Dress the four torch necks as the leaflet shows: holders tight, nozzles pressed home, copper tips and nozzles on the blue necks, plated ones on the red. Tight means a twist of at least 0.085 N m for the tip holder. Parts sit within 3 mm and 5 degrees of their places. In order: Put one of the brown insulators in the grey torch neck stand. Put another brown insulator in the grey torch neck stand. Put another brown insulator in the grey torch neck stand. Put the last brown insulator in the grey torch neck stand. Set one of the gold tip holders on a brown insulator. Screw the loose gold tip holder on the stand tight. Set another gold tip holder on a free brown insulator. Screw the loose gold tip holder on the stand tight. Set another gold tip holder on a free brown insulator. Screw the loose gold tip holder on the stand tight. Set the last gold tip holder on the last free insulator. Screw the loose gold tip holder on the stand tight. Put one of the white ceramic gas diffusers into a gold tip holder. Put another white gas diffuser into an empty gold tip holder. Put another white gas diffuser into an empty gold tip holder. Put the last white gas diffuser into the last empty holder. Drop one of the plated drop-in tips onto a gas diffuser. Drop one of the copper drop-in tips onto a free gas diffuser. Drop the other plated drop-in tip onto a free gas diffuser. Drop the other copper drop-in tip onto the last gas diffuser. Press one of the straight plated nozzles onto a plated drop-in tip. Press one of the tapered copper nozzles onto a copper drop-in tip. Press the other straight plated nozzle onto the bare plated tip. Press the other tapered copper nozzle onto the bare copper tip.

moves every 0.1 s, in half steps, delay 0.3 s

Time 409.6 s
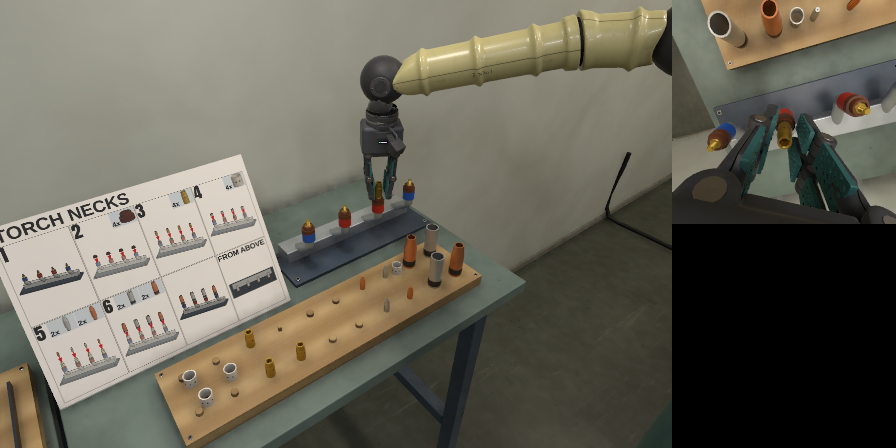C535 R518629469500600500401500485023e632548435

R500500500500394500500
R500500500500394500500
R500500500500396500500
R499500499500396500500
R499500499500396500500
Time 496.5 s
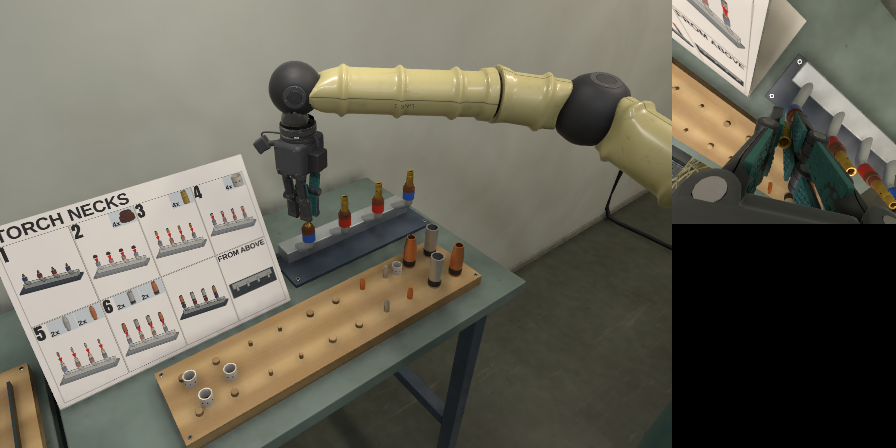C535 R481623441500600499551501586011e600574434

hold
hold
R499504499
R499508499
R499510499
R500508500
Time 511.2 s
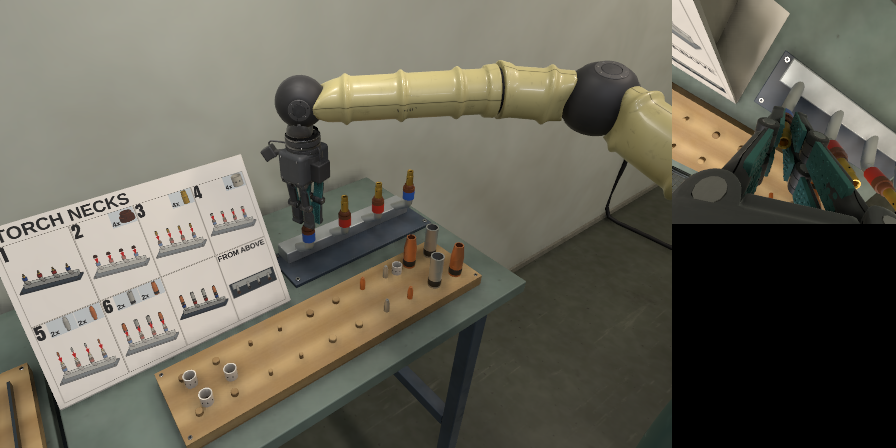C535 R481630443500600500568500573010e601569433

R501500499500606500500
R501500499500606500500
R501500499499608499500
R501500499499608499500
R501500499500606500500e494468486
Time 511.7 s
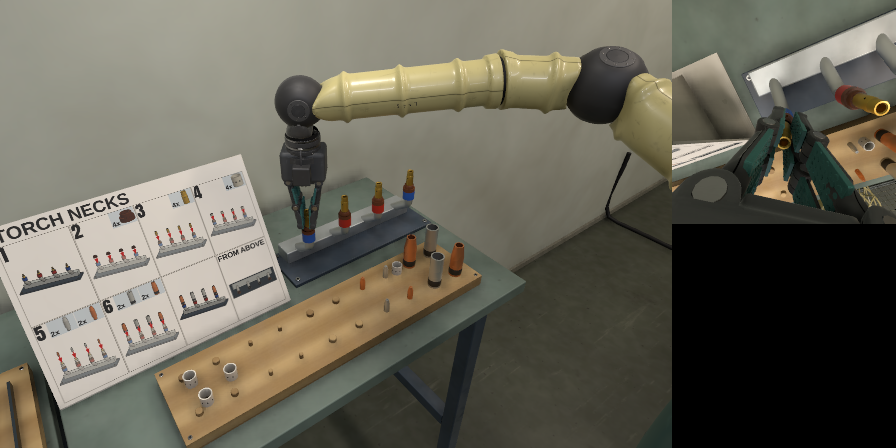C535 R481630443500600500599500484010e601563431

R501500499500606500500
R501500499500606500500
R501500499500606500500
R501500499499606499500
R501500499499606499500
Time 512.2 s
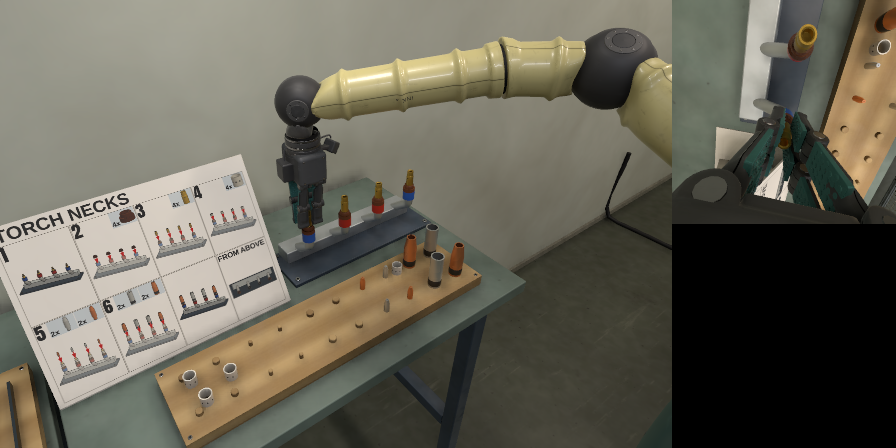C535 R481630443500600500539500408010e600556428

R501500499500606500500
R501500499500604500500
R501500499500600500500
R501500499500594500500
R501500499500594500500
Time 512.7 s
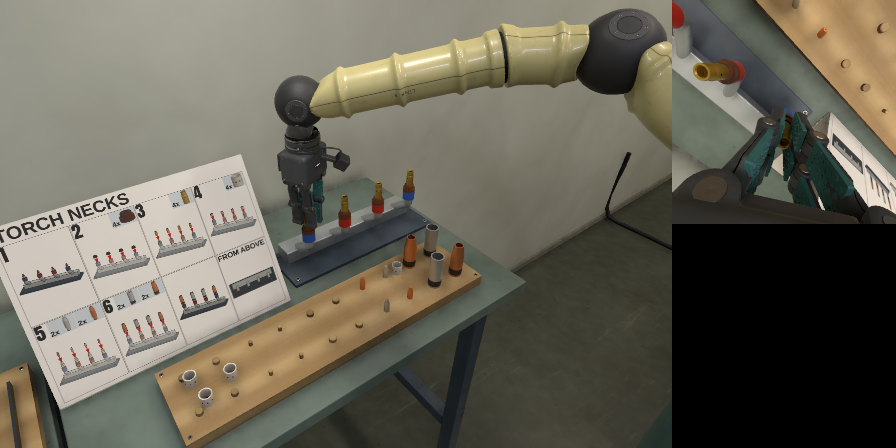C535 R481630443500600500445500417010e598548424

R501502499499602499500
R501502499499610499500
R501502499500610500500
R501502499501610499500
R501502499500612497500
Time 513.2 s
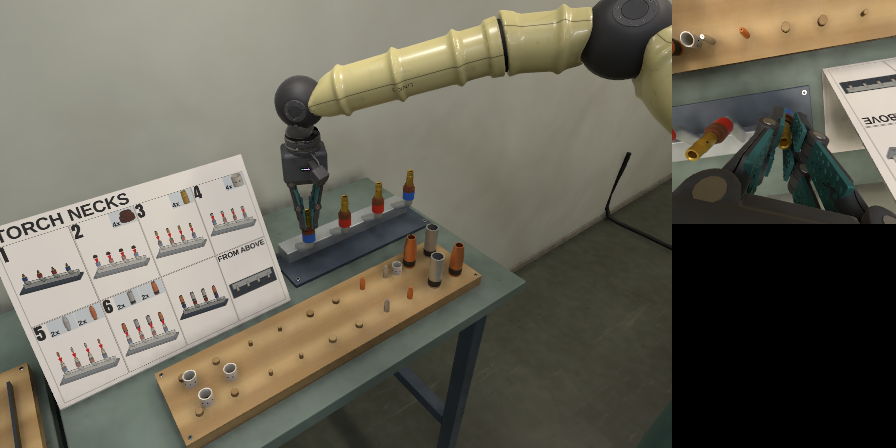C535 R481630443500600500400500495010e595541418

R503502500499606499500
R503502500499586499500e488486483
R503502500500564497513
R503502500500534497500
hold
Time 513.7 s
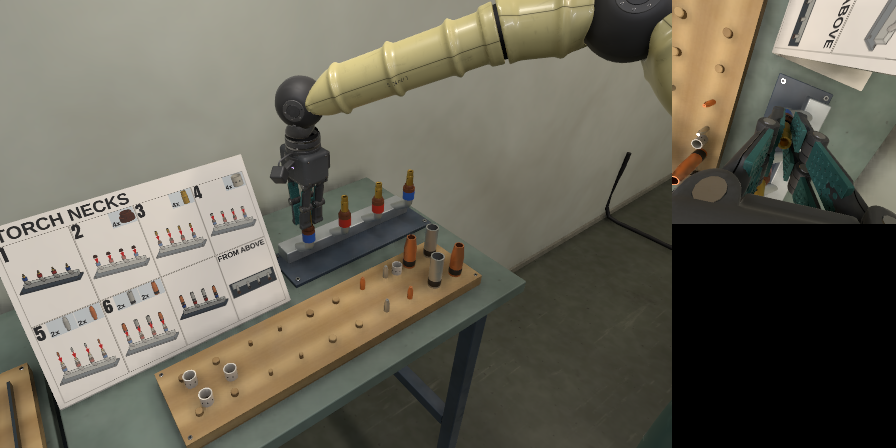C535 R481629443499600500444500583010e590533410

R500498500500500500500
hold
hold
R499500499500492500500
R499500499500452500500
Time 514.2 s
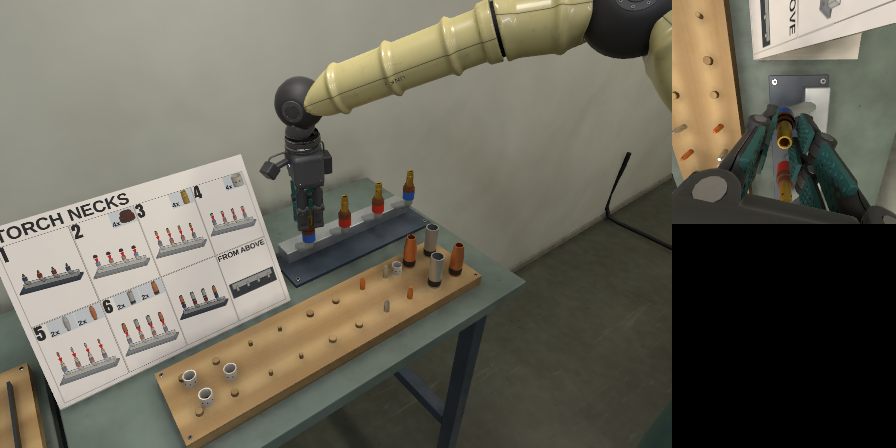C535 R482630443500600500470500596023e589531408

R500500500500410500500
R501500501499392501500
R500500500499390501500
R499500499500390500500
R499500499500390500500
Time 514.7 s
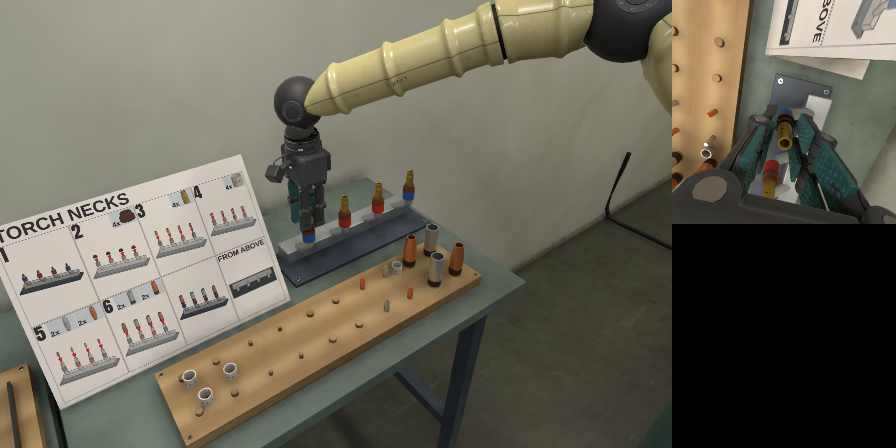C535 R481630443500600500440500580023e591534412

R500500500500390500500
R500500500500392500500
R501500499500392500500e510528521
R499500499500390500500
R499500499500390500500
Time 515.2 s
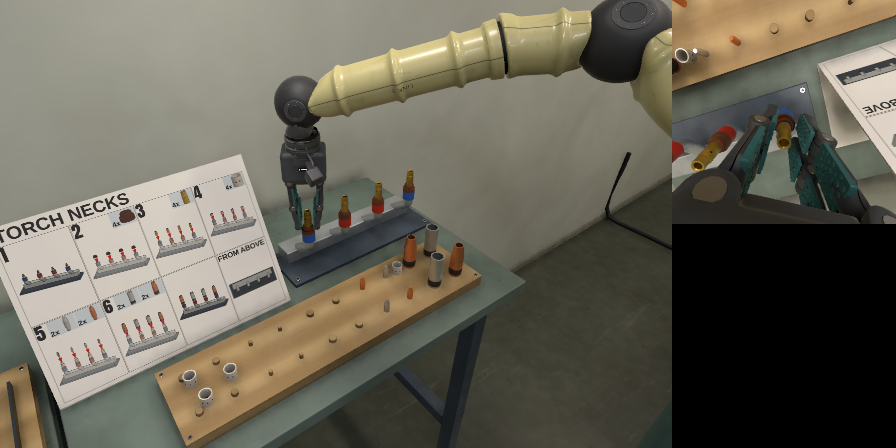C535 R481630443500600500401500488023e596544421

R500500500500394500500
R500500500500396500500
R500500500500398500500
R500500500500396500500
R499500499500394500500
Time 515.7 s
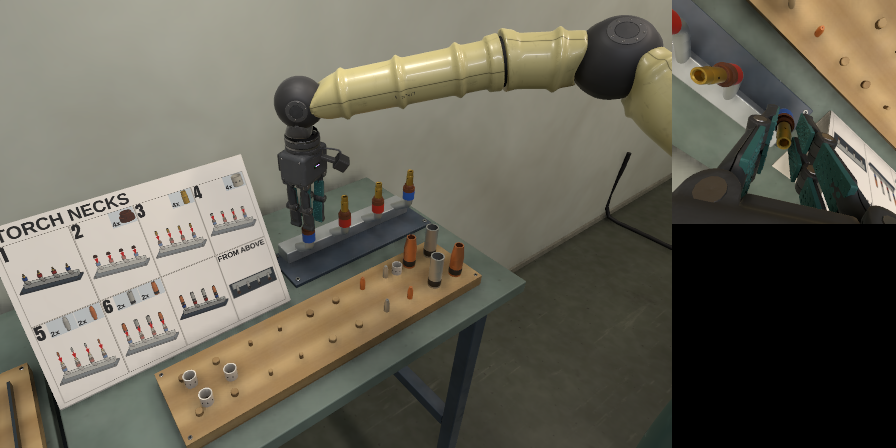C535 R481630443500600500458500409023e599552426

R500500497499396499500
R500500500500396500500
R500500500500396500500
R501500499500396500500
R500500500500396500500
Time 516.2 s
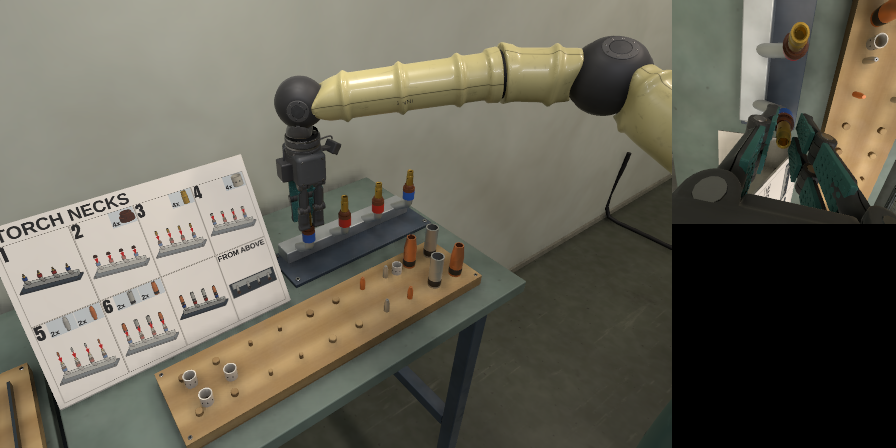C535 R481630443500600500552500415023e600560430

R500500500500396500500
R500500500500396500500
R499498499500396500500
R499500499500396500500
R499500499500400500500
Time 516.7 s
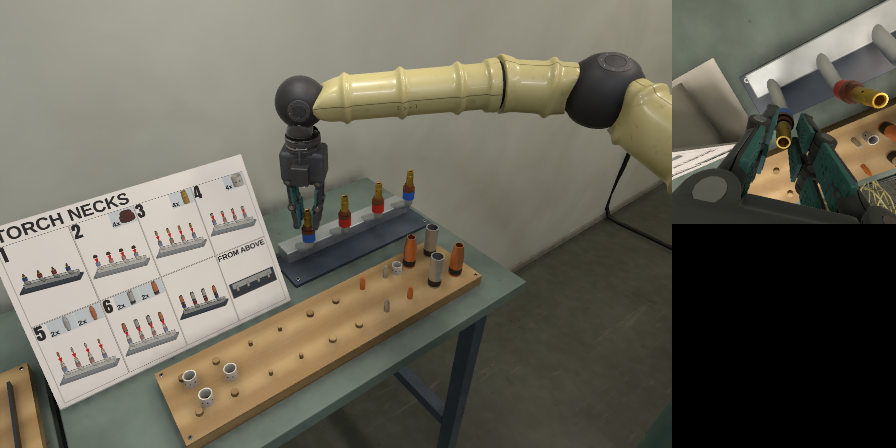C535 R482630443500600500600500496023e601567433

R500500500501418499500
R500500500501442499477
R500500497500472500500
R500500500500492500500
hold
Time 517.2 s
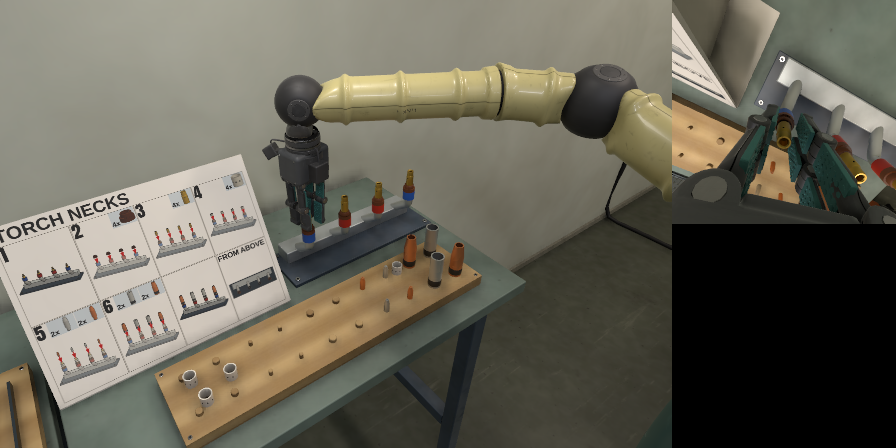C535 R481630443500600500565500576023e601571434

R500500497500514500500e500478494
R500500497500552500500e497452486
R501500499500588500500
R501500499500602500500
R501500499500604500500
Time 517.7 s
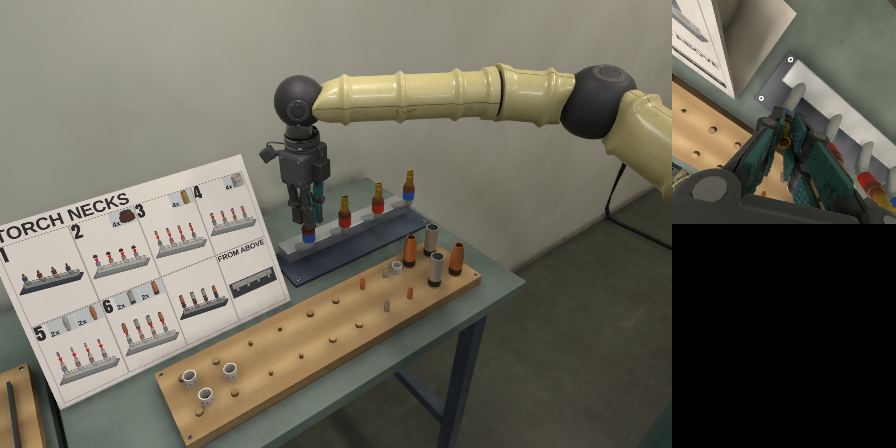C535 R481630443500600500557500582011e601570433

R501500499500606500500
R501502499500604500500
R501502499500604500500e493470487
R501502499500606500500
R501502499500606500500
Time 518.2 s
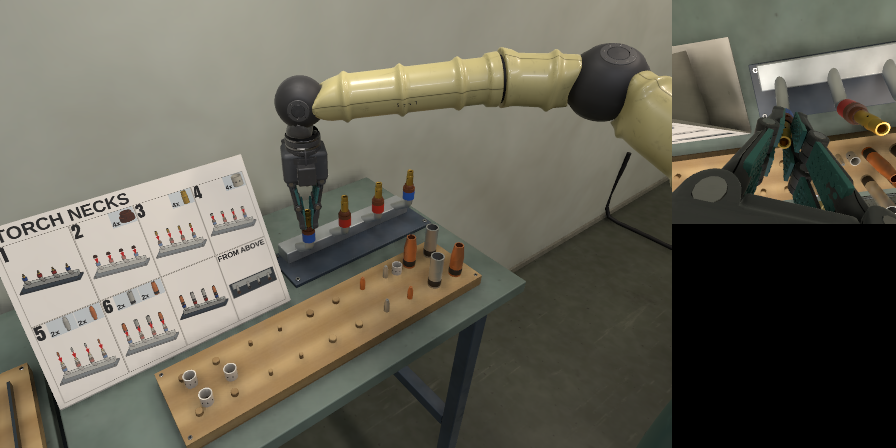C535 R481630443500600500600500506010e601562431

R501502499499604499500
R501502499499606499500
R501502499500606500500
R501502499500606500500
R501502499500610500500e488464478
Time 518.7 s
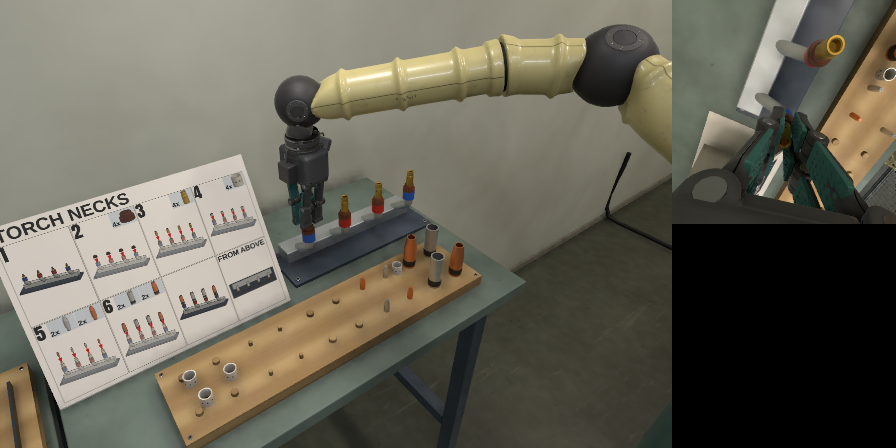C535 R481630443500600500561500421010e599554427

R501502499500610500500
R501502499499606499500e491476483
R501502499499598499500
R501502499499592499500
R501502499500594497500
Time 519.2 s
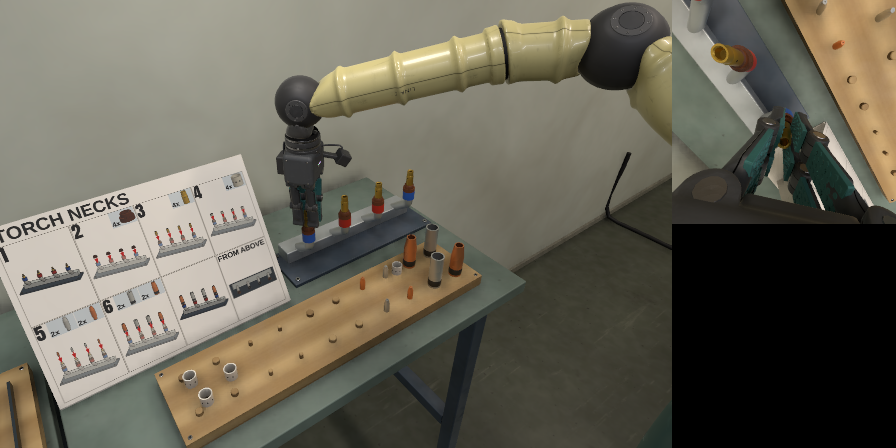C535 R481630443499600500465500406010e597546422

R501502499500602497500
R501504499500608497500
R501504499500612497500
R501504499500614497500
R503504500500614497500
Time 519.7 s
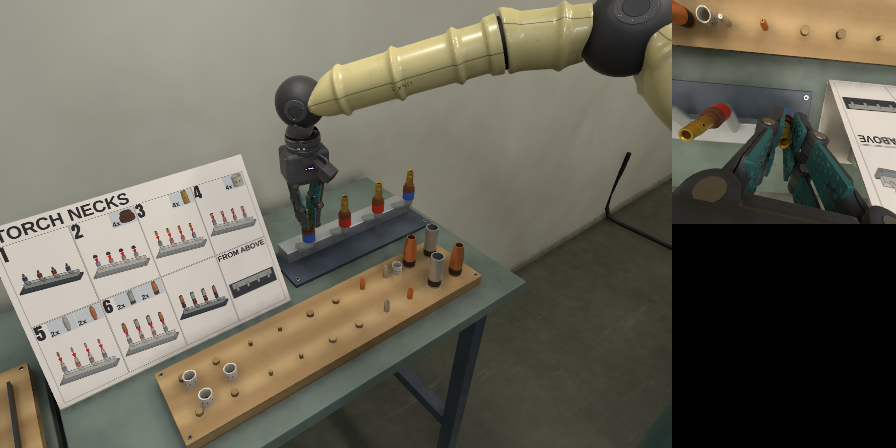C535 R481630443499600500404500471010e594539417

R503504500500614497500
R503504500500614497500
R503504500500604497500
R503504500500566497500
R503504500501528499500
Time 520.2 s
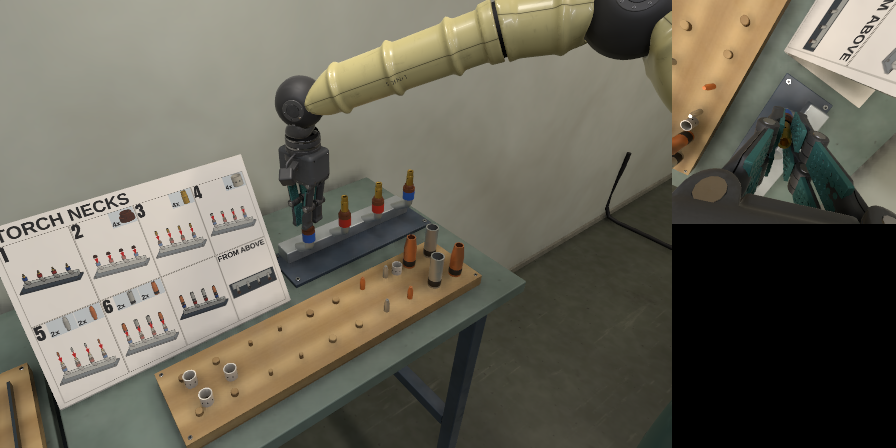C535 R481629443499600500428500569010e589531408

hold
R503504500500506500512
hold
hold
hold
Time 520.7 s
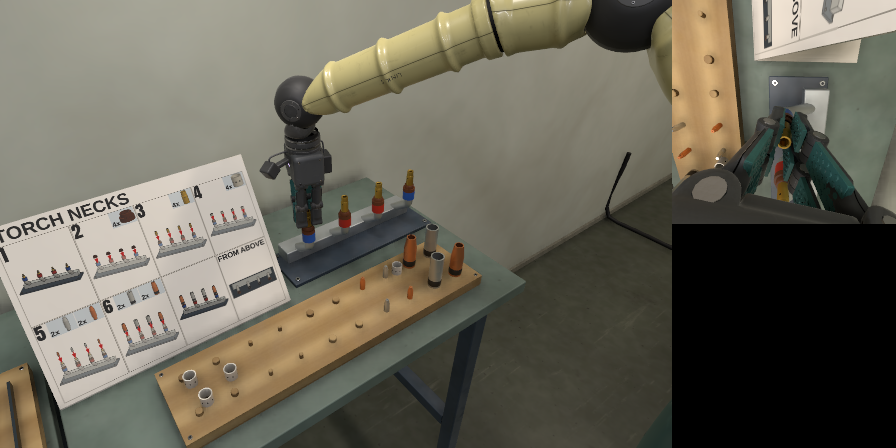C535 R481629443500600500468500595010e586528403

hold
hold
R499500499500500500487
R500500500
hold
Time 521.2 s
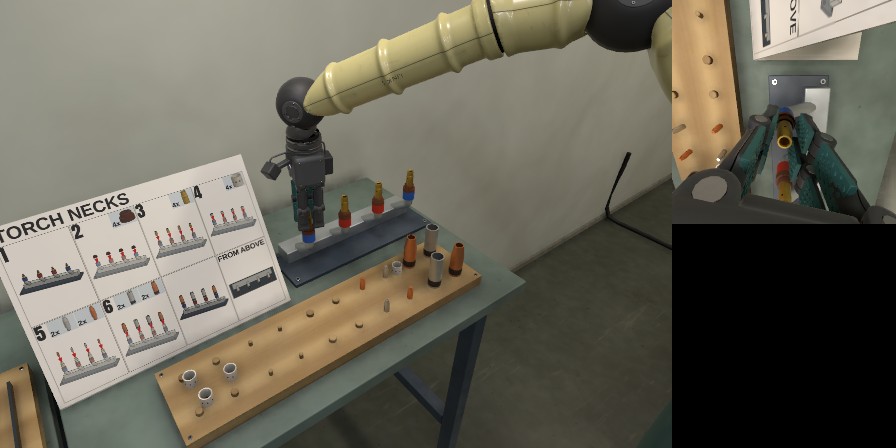C535 R482630443500600500470500595022e586528403

hold
R501498499500490500497e509510517
R501498499499450499497e536544560
R501498499500422500497e542556572
R503498500499444501505
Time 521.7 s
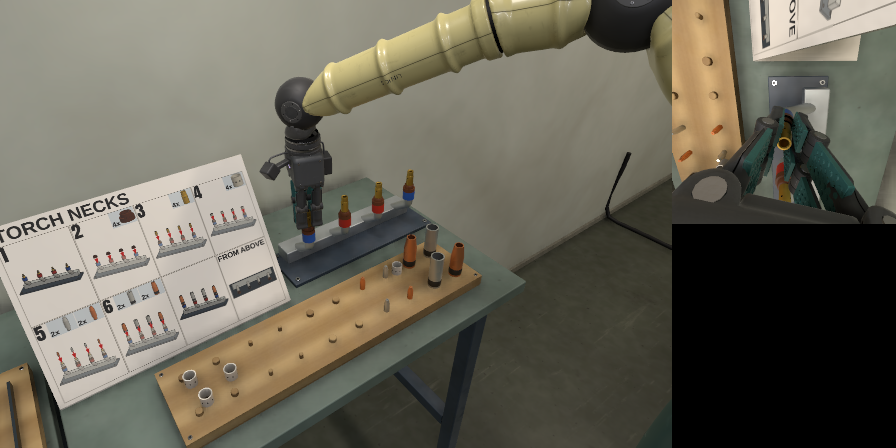C535 R481630443500600500470500595012e586528403

R501498499500478500518
hold
hold
R501500501
hold
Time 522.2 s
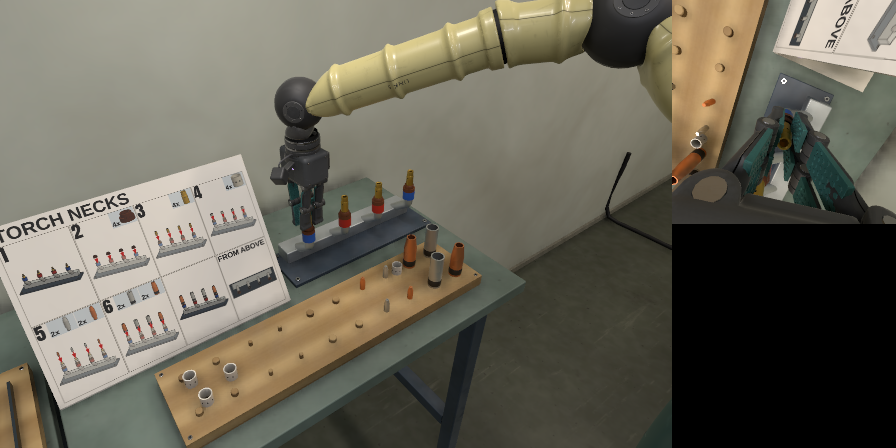C535 R481630443500600500435500576012e592536413

hold
hold
R500500500499500501470
hold
R500500500500500500500
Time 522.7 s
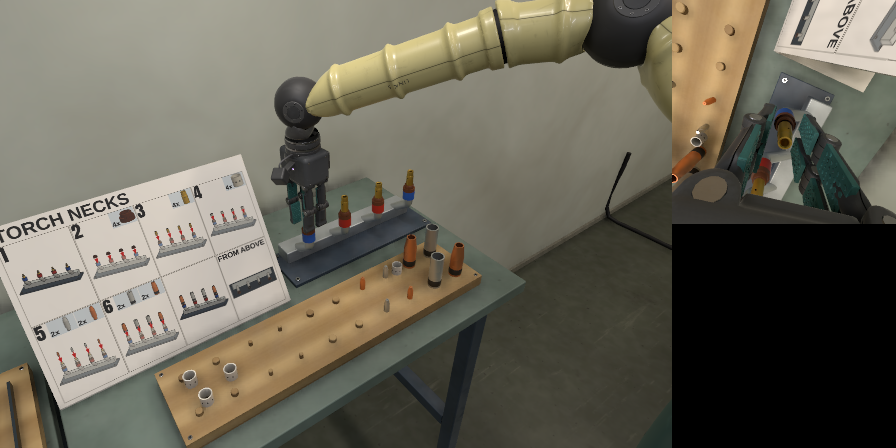C535 R481630443500600500435500576030e592536413

hold
hold
R501498499500530500500
R501500499500576500500
R501500499501586499500
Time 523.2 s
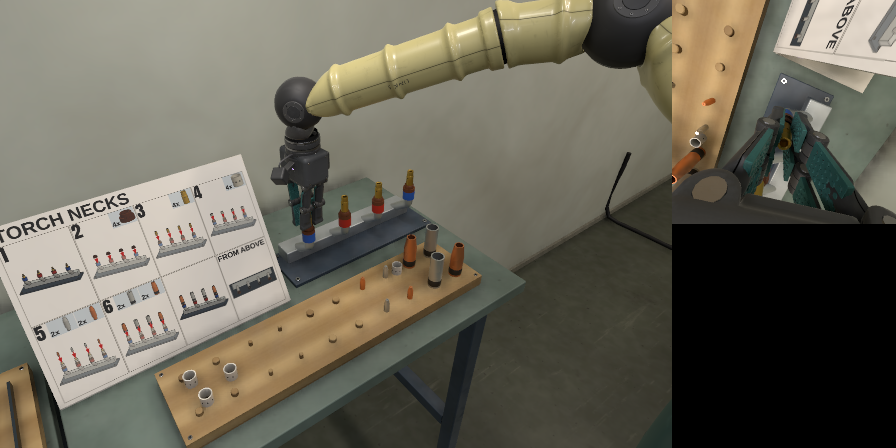C535 R481630443500600500435500576010e592536414

R501500499500560497500
R503500500499536499500
hold
R503500500500510500519
hold
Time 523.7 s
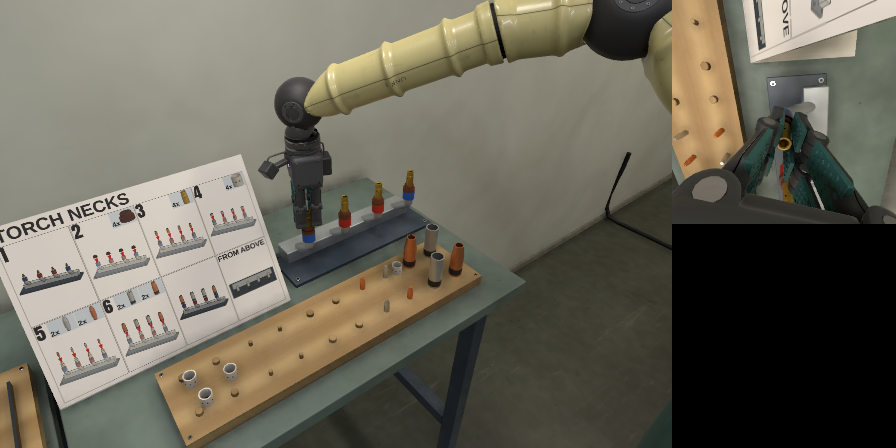C535 R481630443500600500478500597011e590532409

hold
hold
hold
hold
hold
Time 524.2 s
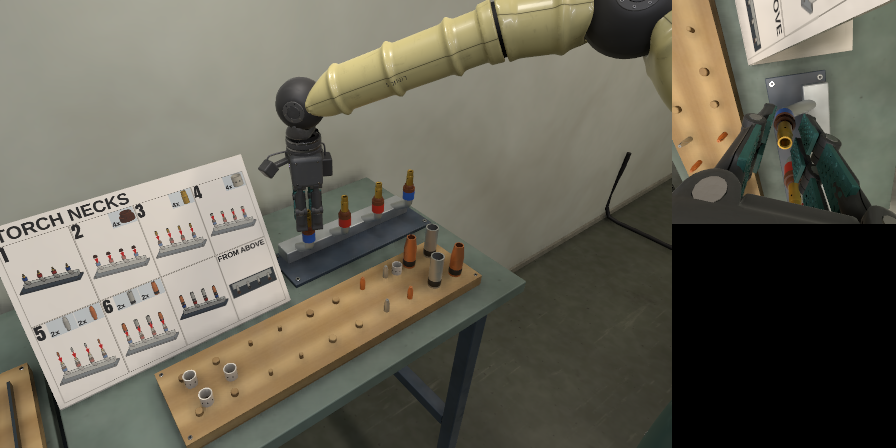C535 R482630443500600500483500599030e590532409

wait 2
R500496500
R499486499
R500474500
R500458500
R500446497
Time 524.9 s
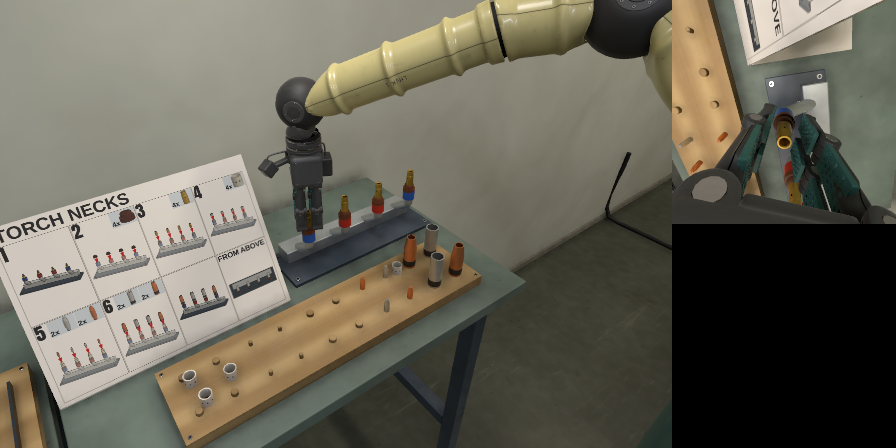C535 R481630443500600500484500599030e590531409

R496456487500492500500
R488474472499480499500
R477494447499460499500
R469508425500440500500
R465518413500422500500
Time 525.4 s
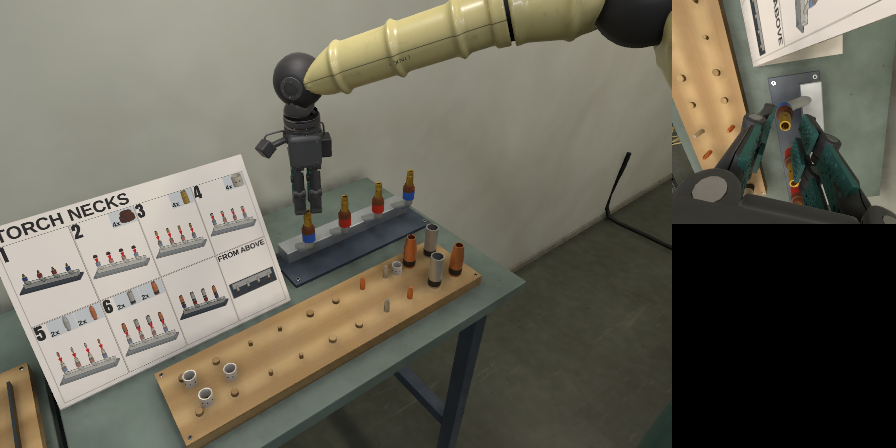C535 R481619442499600500482500598030e591527407

R463522409500412500500
R463528411500406500500
R464526414500404500506
R466526417499404501500
R468528421499404501500e472534503
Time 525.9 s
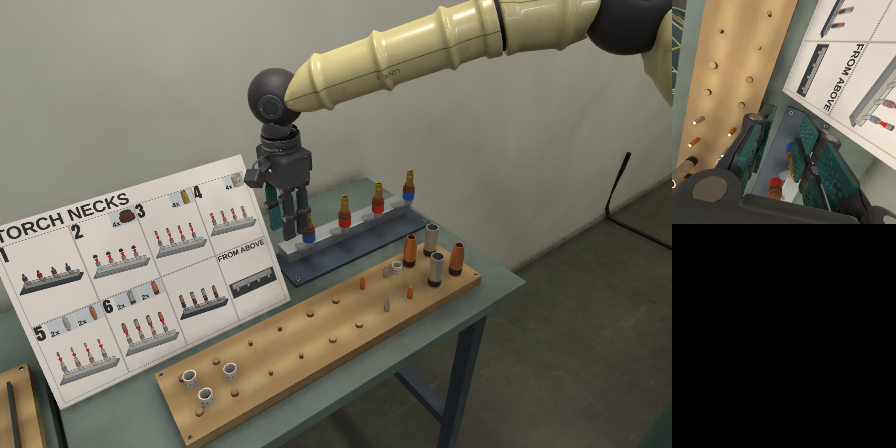C535 R473622422500600500429500571030e587530406

R468532421500404500500
R468532418500404500500
R468536418497404500500
R466538417497406500500
R466544420499412501500
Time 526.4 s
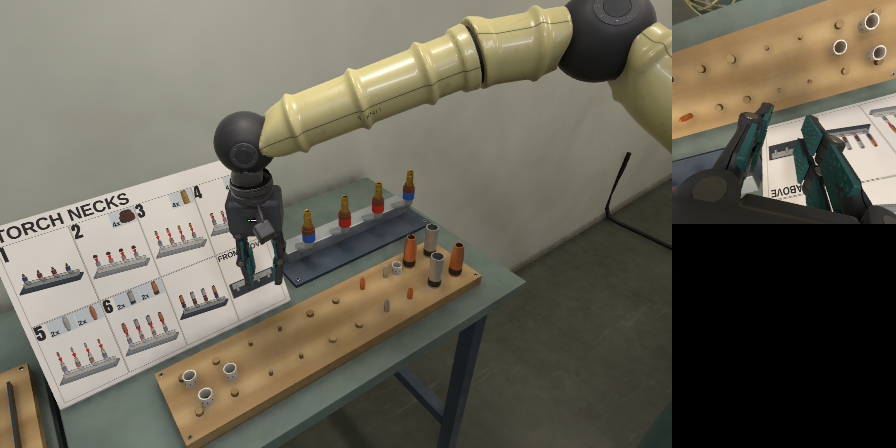C535 R464629400500600501401500487036e579539406

R469546423501420501500
R477544438500436500500
R482540455499454501500
R488532475499472501500
R496522487500484500500
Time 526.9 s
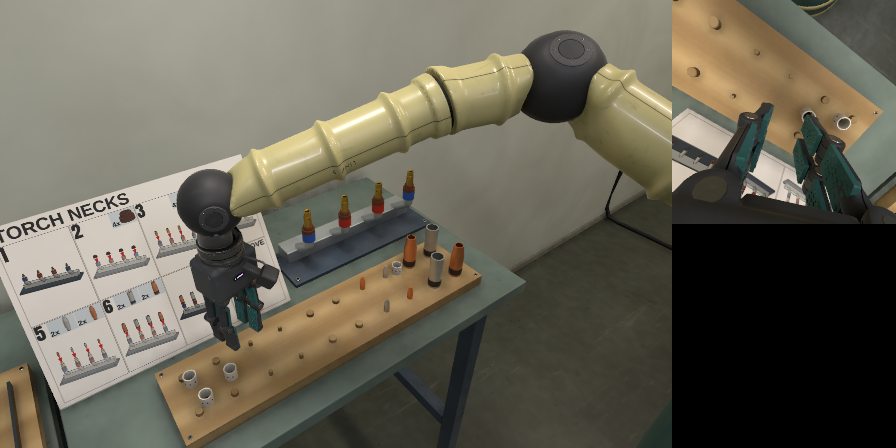C535 R455640378500600500444501417036e568552405

R500510497500492500500
hold
R501500501
hold
hold
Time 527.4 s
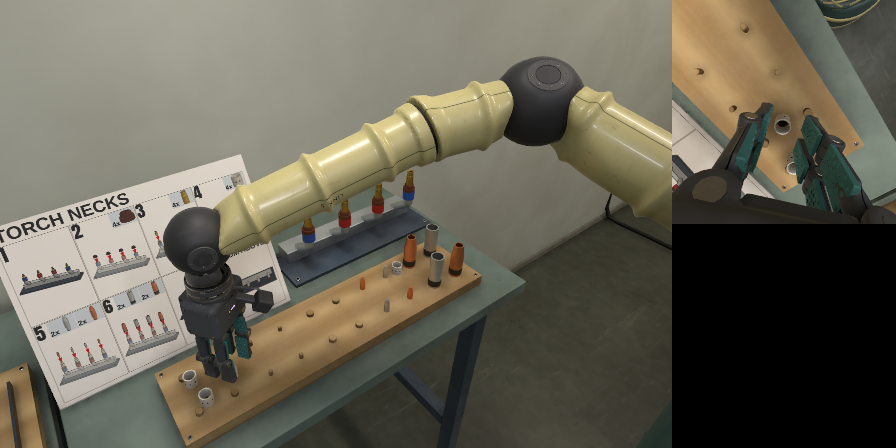C535 R452648372500600500467500406036e564559403

hold
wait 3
R500508500
R499518501
R499524501
R500522500
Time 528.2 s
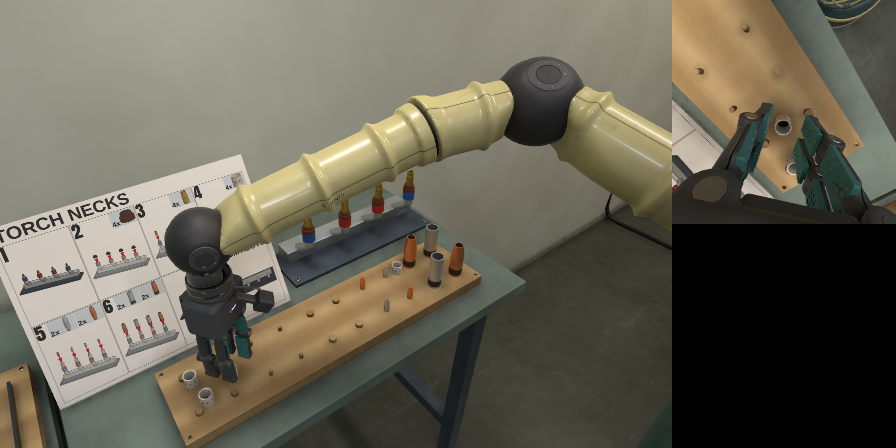C535 R453648372500600500467500406036e564559404

R501514499
R501506499500500500474
R500502500
hold
hold
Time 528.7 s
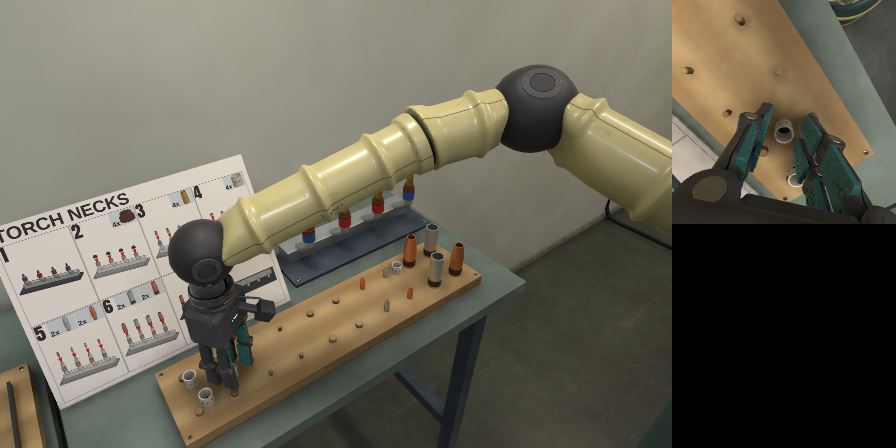C535 R452653372500600500467500406036e563562404

R500498500
R500488500500498500500
R503474503500494500500e507482498
R512456520500484500500
R522440538500470500500
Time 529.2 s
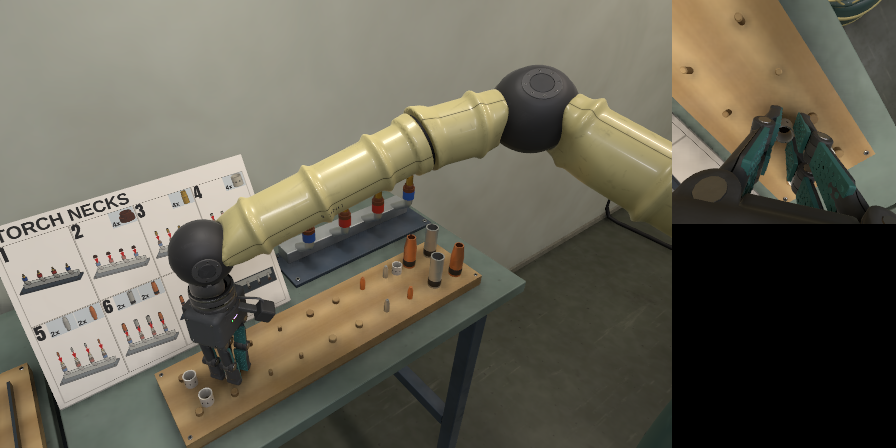C535 R452653372500600500467500406017e563562404

R532436559500458500500
R541442570500450500500
R545450574499444499500
R545454577499440499500
R545458580500436500500
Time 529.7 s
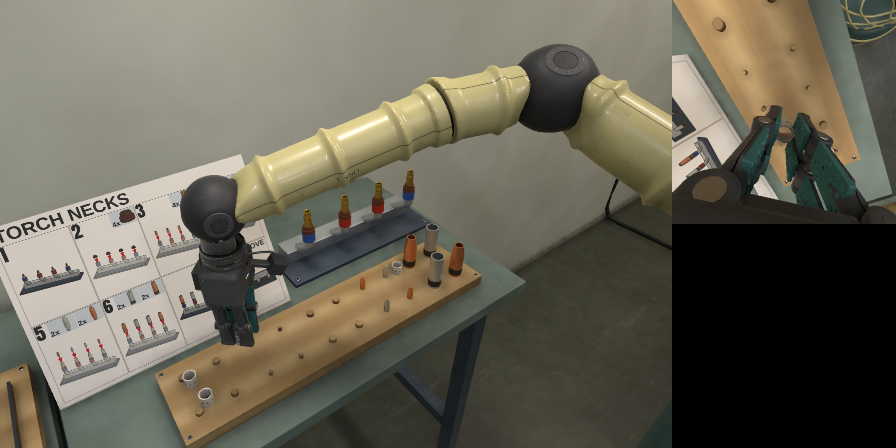C535 R458639382500600500493500400017e570556408

R548460583500432500500
R548464583501430499500
R546466584501430499500
R546468584501430499500
R549470584500430500500
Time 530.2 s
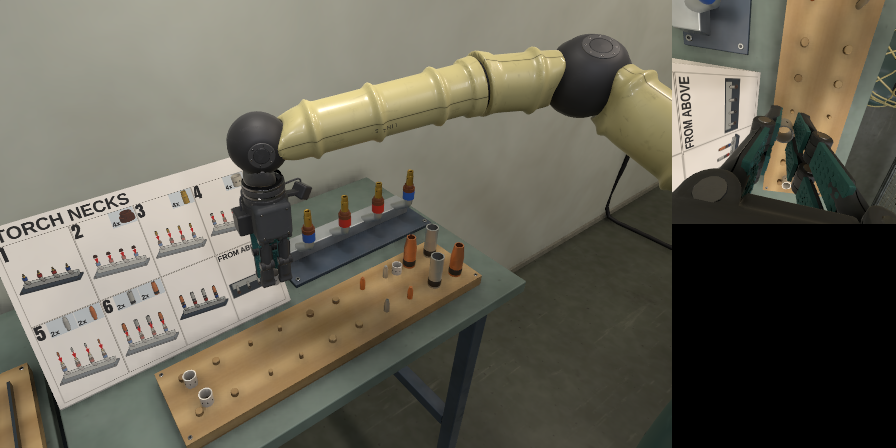C535 R470627404499600500550500414017e587557421

R549472584500430500500
R549474587501432499500
R549480587501436499500
R549482587501438499500
R548486586500444500500
